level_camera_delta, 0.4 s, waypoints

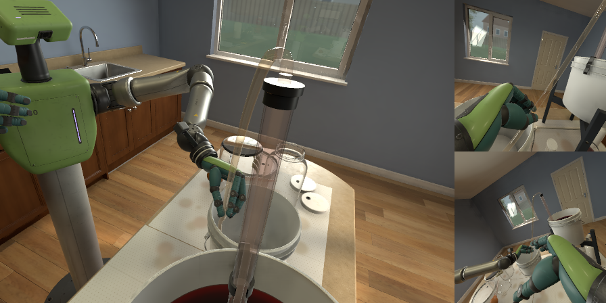R -348 182 407, 60 40 69, 79 -19 -58, 96, tips 15 -12 123, 21 106 124, 4 106 125, -13 107 122, -28 104 102. L 41 393 410, 5 57 -82, -94 30 16, 3, tips 15 -36 126, 20 -55 127, 3 -53 127, -12 -47 121, -28 -49 110. Camera 689, 6 51 86, 99 -11 0

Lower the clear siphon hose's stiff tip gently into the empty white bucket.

R500500500 L500502501500500500531t500516499i500481498m501483499r499478501l500475500
